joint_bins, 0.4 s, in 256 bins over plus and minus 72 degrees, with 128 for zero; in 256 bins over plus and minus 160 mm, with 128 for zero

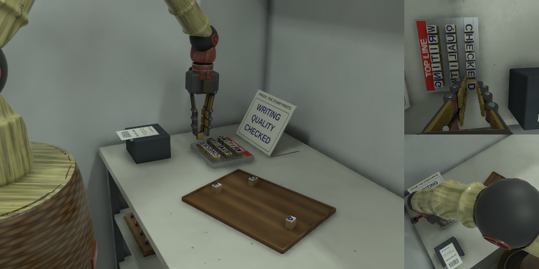R joints -49 38 28 68 2 48 121, 473 513 73, -5 -2 -100, -96 -29 5, 19. Torso joints 259. Base. Camera 330 -682 531, 11 92 -37, 99 -13 0

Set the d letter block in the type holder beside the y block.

128 129 128 128 128 128 128 18 128 128 128 128
